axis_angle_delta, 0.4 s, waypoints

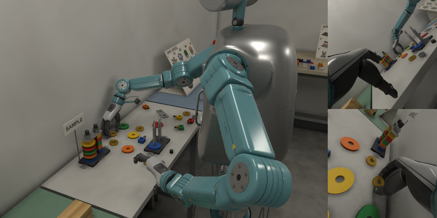R 580 -65 15, 0 1 -100, 33 94 1, 33, tips 15 20 125, 22 69 126, 4 68 125. L 274 250 82, 55 -33 -77, -66 40 -64, 96, tips 15 12 123, 21 -106 124, 4 -106 125. Base. Camera -36 970 710, 30 -85 -44, -94 -33 0

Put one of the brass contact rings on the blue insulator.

right position: 0.0 0.0 0.6; rotation: 0.85 -0.53 0.09 0.1; gripper: 1.9; thumb: 0.1 1.0 -0.2; index: 0.0 -0.7 -0.2; middle: 0.0 -0.2 -0.1
left position: 0.0 0.0 0.0
base: 0.0 0.0 0.0
